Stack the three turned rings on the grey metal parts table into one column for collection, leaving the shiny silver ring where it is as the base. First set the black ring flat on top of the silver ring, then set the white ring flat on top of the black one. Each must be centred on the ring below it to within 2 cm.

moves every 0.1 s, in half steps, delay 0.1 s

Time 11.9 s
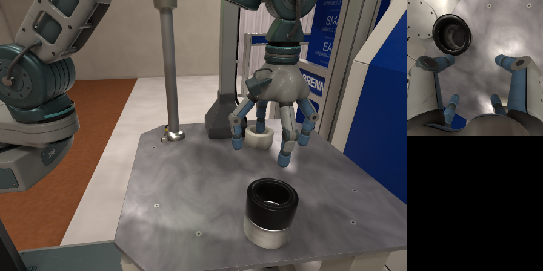C527 R535561362500600500491500600118t500431657i569500658m500569657r431500657e465478364

R515510591500508500500
R515510591500508500500
R513510589502508500500
R513508589502508500500
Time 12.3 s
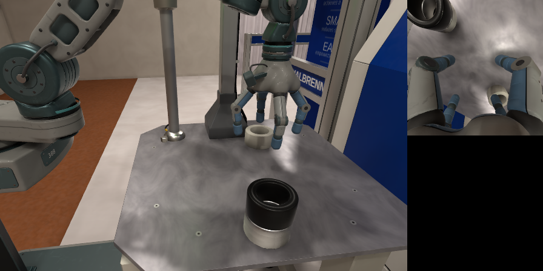C527 R539563384500600500498500600118t500431657i569500658m500569657r431500657e469482377

R512508585500508498500
R513506583500506498500
R511506578500504500500
R510508574500504500500
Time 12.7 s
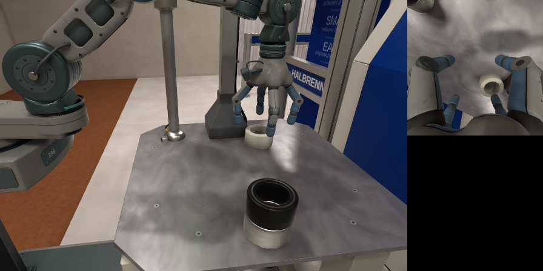C527 R541564399500600500503500600118t500431657i569500658m500569657r431500657e472485385

R511508570
R508508565
R508516557
R508524549
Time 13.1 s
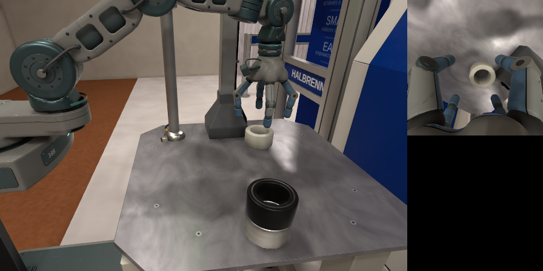C527 R543566414500600500505500600118t500431657i569500658m500569657r431500657e474491395

R507530532
R506532520
R503528507
R502524502
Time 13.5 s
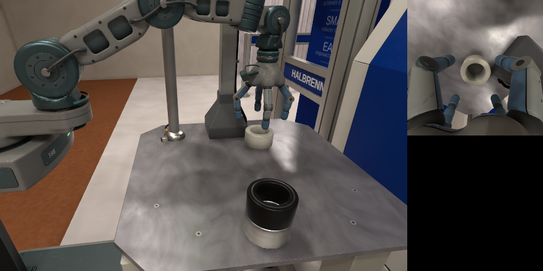C527 R544572422500600500505500600118t500431658i569500658m500569657r431500657e477497400

R500516500
R500510500
hold
hold
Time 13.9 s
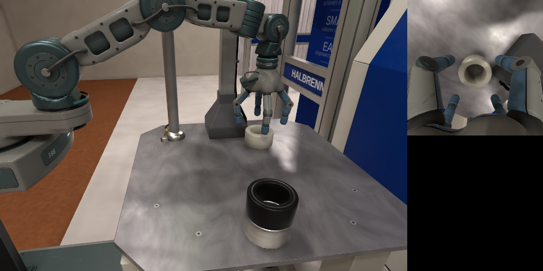C527 R545575422500600500504500600118t500431658i569500658m500569657r431500657e477498400

hold
R500504498
R500512498
R500520500
R500528500
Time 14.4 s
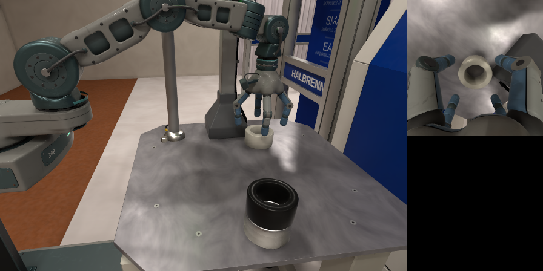C527 R545577422500600500504500600118t500431658i569500658m500569657r431500657e477499400

R498534500
R498536500
R500534500
R500532500
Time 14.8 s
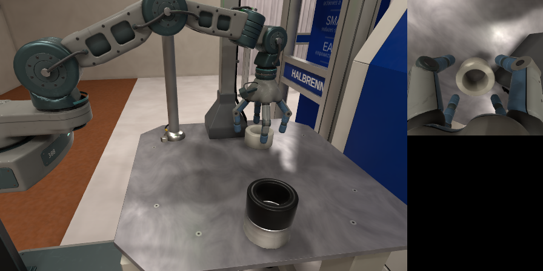C527 R544583422500600500504500600118t500431658i569500658m500569657r431500657e478500400

R500524500
R500514500
R500506500
hold
